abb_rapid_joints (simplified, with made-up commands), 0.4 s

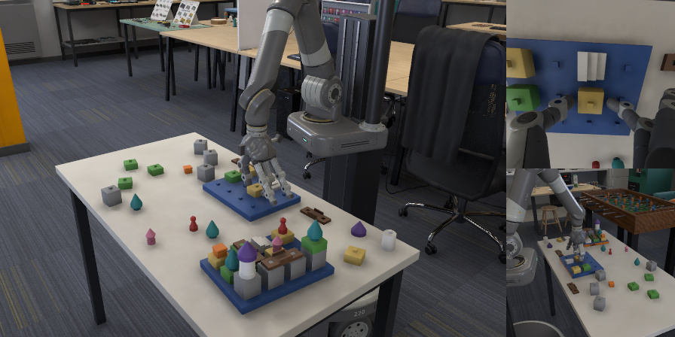R joints -18 18 18 127 -21 42 -74, 403 235 50, 0 0 -100, -29 96 -1, 57, tips 0 -41 176, 30 123 159, 0 39 178, -30 119 162. Torso joints 630. Base. Camera 854 1399 684, -32 -85 -42, -94 35 0
MoveAbsJ [-18.1,18.3,18.1,126.7,-20.9,42.1,-74.3], v10, fine, tool0;
g_MoveTo 57.3;
Set_thumb [0.0,-41.4,175.7];
Set_index [30.3,122.7,158.9];
Set_middle [0.0,39.2,178.0];
Set_ring [-30.3,119.3,161.7];
Set_torso [630.0];
Set_base [0.0,0.0,0.0];

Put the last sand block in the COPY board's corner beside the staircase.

MoveAbsJ [-17.1,14.9,19.1,126.0,-20.2,46.8,-77.2], v80, fine, tool0;
g_MoveTo 57.9;
Set_thumb [0.0,-41.8,175.8];
Set_index [30.3,124.6,157.1];
Set_middle [0.0,39.4,177.9];
Set_ring [-30.3,125.1,157.1];
Set_base [0.2,0.0,0.0];
